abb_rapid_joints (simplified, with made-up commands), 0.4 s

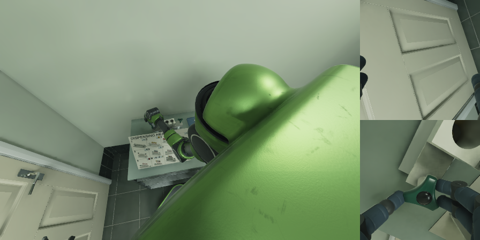R joints 15 14 75 10 -50 165, 607 -350 119, 0 0 -100, -100 6 0, 37, tips 0 -27 145, 12 26 146, -12 28 147. L joints 36 -13 113 2 -96 -20, 427 421 184, 68 18 -71, -68 -18 -71, 126, tips 0 75 145, 12 -74 147, -12 -74 147. Torso joints 819. Base. Head -52 55. Camera 79 -58 994, 35 -45 -82, -79 -61 0
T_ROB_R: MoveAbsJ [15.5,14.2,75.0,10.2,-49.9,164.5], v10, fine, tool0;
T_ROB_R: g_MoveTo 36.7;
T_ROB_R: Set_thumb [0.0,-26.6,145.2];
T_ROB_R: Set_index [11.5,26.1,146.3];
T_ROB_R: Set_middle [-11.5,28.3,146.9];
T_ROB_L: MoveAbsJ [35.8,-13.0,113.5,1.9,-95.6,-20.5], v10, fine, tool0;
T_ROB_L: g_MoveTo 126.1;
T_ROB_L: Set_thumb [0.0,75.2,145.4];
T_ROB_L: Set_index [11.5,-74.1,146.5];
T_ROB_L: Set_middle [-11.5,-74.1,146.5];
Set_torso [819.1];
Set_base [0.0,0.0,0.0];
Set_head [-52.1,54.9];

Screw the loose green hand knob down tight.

T_ROB_R: MoveAbsJ [15.4,14.2,75.1,10.0,-50.3,164.5], v10, fine, tool0;
T_ROB_R: g_MoveTo 45.3;
T_ROB_R: Set_thumb [0.0,-31.9,145.2];
T_ROB_R: Set_index [11.5,30.9,146.6];
T_ROB_R: Set_middle [-11.5,33.1,147.2];
T_ROB_L: MoveAbsJ [35.8,-13.0,113.4,1.9,-95.6,-20.5], v10, fine, tool0;
Set_head [-52.0,55.0];
